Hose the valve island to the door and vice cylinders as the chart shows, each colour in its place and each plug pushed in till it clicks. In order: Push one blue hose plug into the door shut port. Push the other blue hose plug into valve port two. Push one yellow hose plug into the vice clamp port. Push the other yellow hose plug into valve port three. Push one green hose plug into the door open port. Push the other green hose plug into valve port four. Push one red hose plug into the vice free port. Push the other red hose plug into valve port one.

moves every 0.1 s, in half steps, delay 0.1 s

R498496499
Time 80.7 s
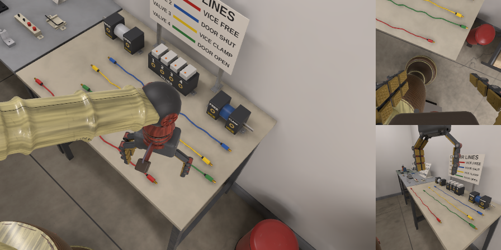C558 R501689331500600500596500471132e416590279

B502502500
B507505500
B515510500
R495498503 B522516500
B528521500
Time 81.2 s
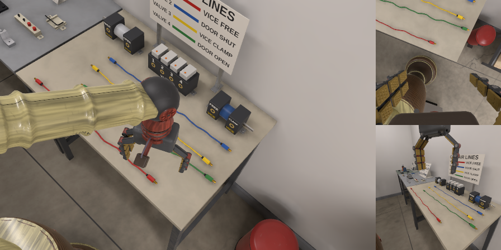C558 R499689337500600500596500471132e413591286

B533525501
B538528501
B541531500
B543532500
B543532501
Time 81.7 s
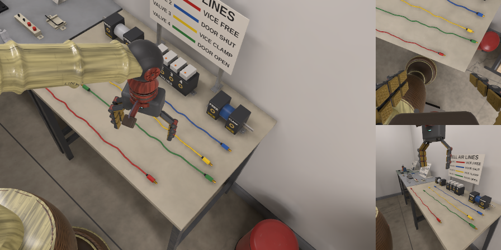C558 R490689362500600500596500471132e405591310

B542531501
B540530500
B537527500
B532523500
B525519500
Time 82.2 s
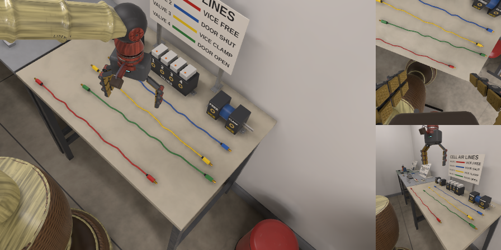C558 R481689386500600500596500472132e396590333

B519514500
B512509500
hold
hold
hold
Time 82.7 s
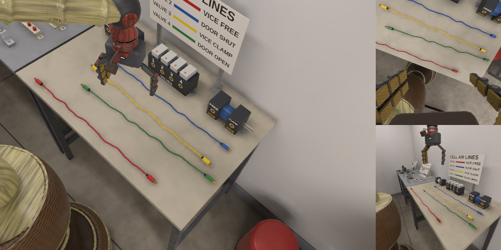C558 R478689393500600500596500471132e393590340

hold
hold
hold
hold
hold
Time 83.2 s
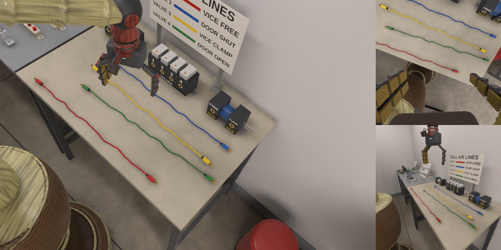C558 R479689393500600500596500472132e394591340

hold
hold
R493504512500496500460
R488514528500490500460
R483528547500484500460
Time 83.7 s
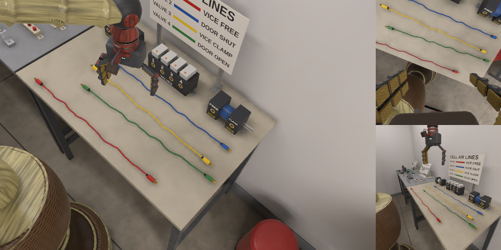C558 R478691395500600500597500475132e394591341

R478536561500480500500
R473544575502476500500
R470548581502472500460
R469548584502472500460
R469548584502472500460
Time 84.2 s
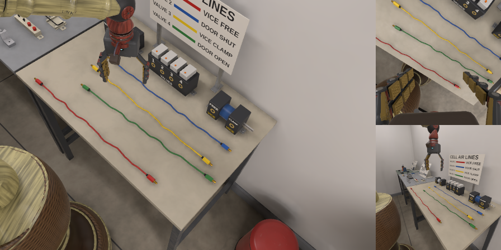C558 R471704416500600499600500497100e400594351

R471550583502472500460
R471550583502470501460
R471550583504472501460
R471550583504472499460
R471550583502472500466
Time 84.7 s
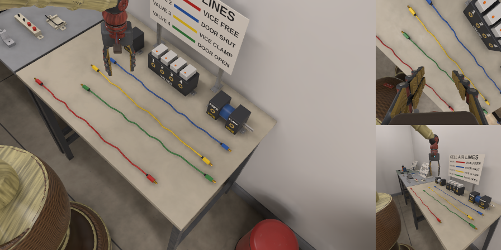C558 R464718439500600499597500524054e406600367

R469550586502472500500
R471550585502472501500
R471550583502470501500
R473550583504470499500
R471550583504472499500
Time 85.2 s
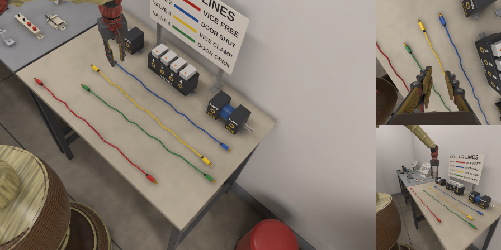C558 R457731460500600499588501547030e410608381

R471550583502472500500
R473554583502472501500
R474558580504472501500
R477562574504472499500
R478558563502476500500
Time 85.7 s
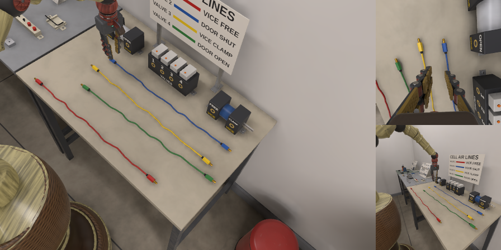C558 R450747483500600499573501568030e411622400

R482554552502480500500
R489540538
R493526522
R498508509
R500500500
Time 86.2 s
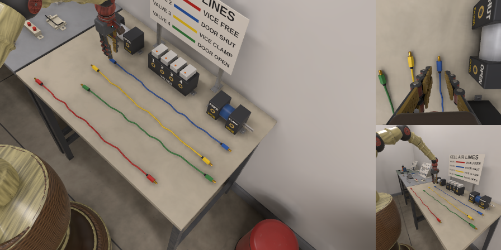C558 R446759494500600499565500576030e412634412

hold
hold
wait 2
R501494496
hold
hold
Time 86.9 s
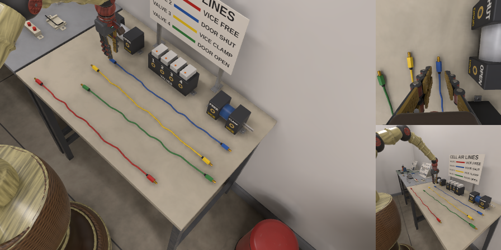C558 R446759494500600500565500576030e412634411

hold
hold
R501514498500498502500
R501534498
R503552497
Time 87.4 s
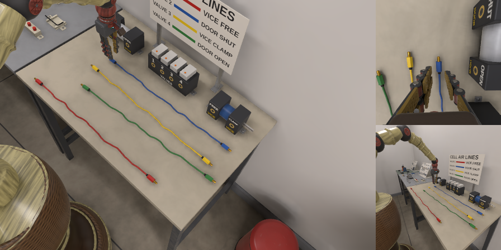C558 R447762494499600500564501576030e413636412

R504552499
R501542498
R499526496
R499512496
hold
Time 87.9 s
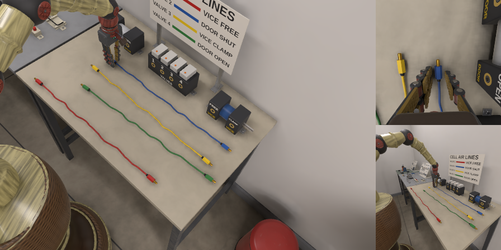C558 R447773494499600500564501577030e414642415

hold
R500496498500500500470
hold
hold
hold
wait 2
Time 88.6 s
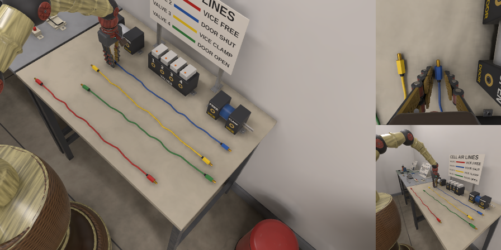C558 R447773494499600500564501577019e414642415

hold
hold
hold
hold
R501494498
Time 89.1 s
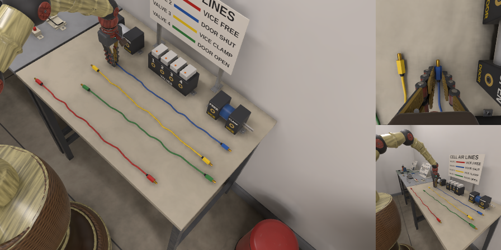C558 R447773494499600500564501577015e414642415

R501482498
R500466498500502500500
R498458499500516500500
R496458501500530500500
R495460503500538500500
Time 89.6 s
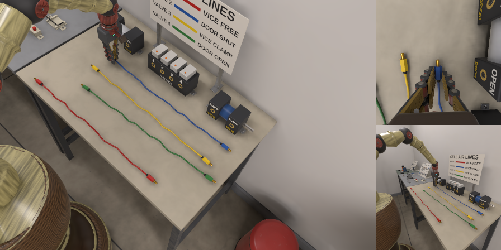C558 R447767494499600500568500573015e413639414

R492462508500538500500
R486468512500538500500
R481470517500538500500
R476476520500538500500
R475482523500538500500
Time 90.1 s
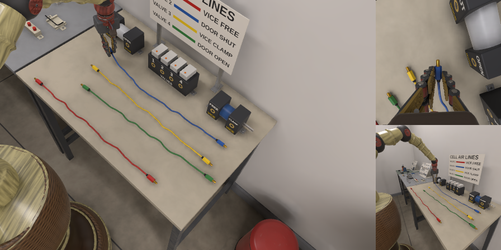C558 R444758498500600500591500542015e410635413

R475488523498538500500
R473492525500538500500
R473496525500538500500
R473496523500538500500
R473496523502538501500
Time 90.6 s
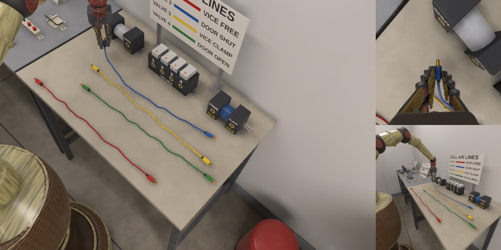C558 R436756505500600499600500507015e406638417

R473496525502536501500
R478498526500536500500
R478504526500538500500
R478508526500538500500
R479510526500538500500
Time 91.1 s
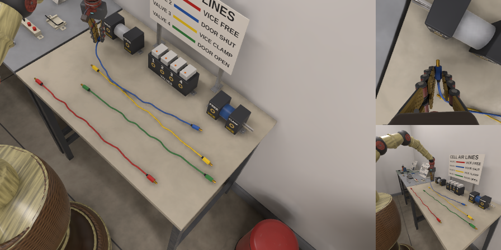C558 R429757513500600500596500471015e403643422

R485512524502538500500
R490516525502538501500
R498516527502538501500
R507516527500536500500
R512510526500522500500
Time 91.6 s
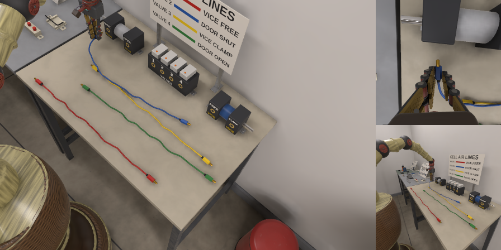C558 R427762521499600500580501439015e403652427

R515504521502508500500
R511500510502502500500
hold
R501494496
hold
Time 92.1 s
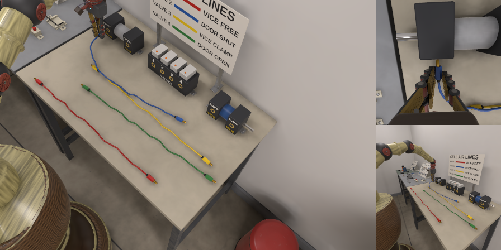C558 R429764525500600500575500434015e404656429

hold
hold
R503496503
R506496509502502500500
R508496508
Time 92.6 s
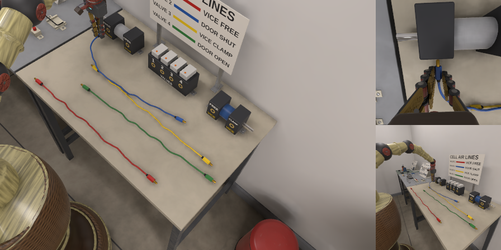C558 R429763526500600500575500434015e404658430

R507496504502500500500
R507496504
R509498504
hold
R505496503
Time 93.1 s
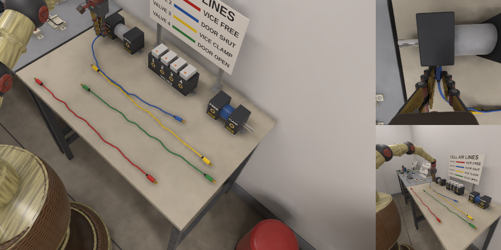C558 R431764528500600501575501434015e405660431

hold
hold
hold
hold
R507496504
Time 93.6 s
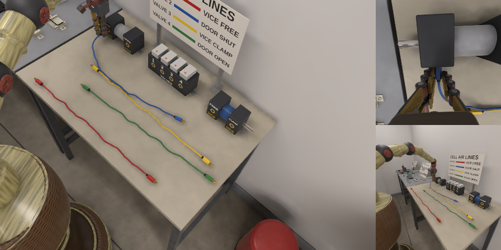C558 R431764528500600501575500434015e405660431

R511496510
R516498515
R516498515
R516498515
R514498513
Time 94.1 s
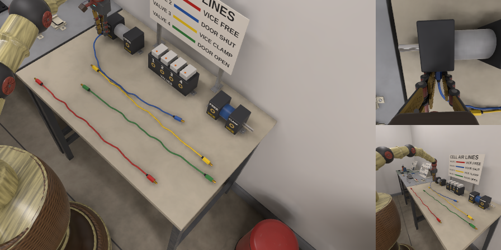C558 R433764530499600500575500434015e406666433

R508498506
R505498503
R500496498
R497496495
R496496493
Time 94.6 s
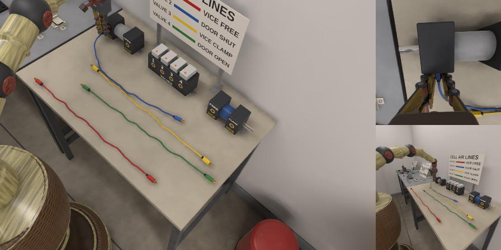C558 R433764530500600501575501434015e406663432

hold
hold
R499496496500500500515
R501496498
hold
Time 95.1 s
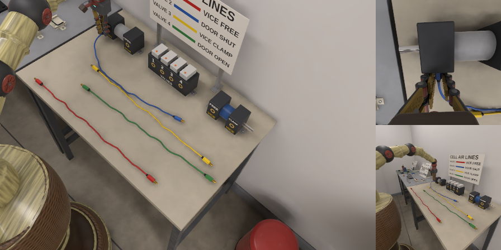C558 R433764530500600501575500434015e406662431

hold
hold
hold
hold
hold
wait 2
